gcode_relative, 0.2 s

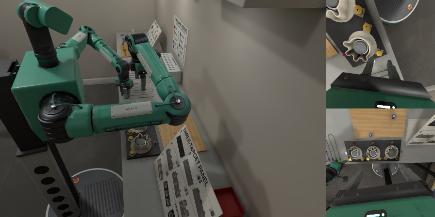R 423 31 368, 0 0 -100, 0 -100 0, 110. L 388 325 103, 0 0 -100, -73 68 0, 39. Base. Camera 215 -825 900, 29 73 -62, 94 -34 3

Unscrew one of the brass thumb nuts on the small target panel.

T2 G91 G1 X-0.5 Y-0.2 Z-3.6 A0.1 B0.0 C-6.8 S39.1
